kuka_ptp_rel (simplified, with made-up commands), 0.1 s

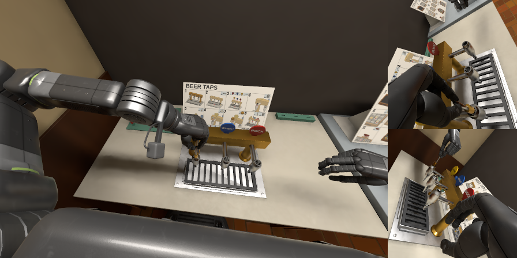R joints 105 114 -110 112 143 -71 -84, 251 -387 222, 14 38 -91, 31 86 40, 26, tips 15 26 124, 24 67 126, 7 68 126, -10 40 66, -21 39 60. L joints 100 45 -92 139 79 -52 30, 280 26 256, 0 -5 -100, -34 94 -4, 0, tips 15 -37 124, 16 -55 126, 6 -45 64, -10 -42 57, -22 -41 52. Torso joints 318. Base. Head 7 52. Camera 76 7 621, 60 7 -80, 12 -99 0

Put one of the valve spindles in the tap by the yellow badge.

R: GRIP(26.4)
L: PTP_REL {A1 -0.13, A2 -0.09, A3 -0.08, A4 0.06, A5 -0.32, A6 0.01, A7 0.20}
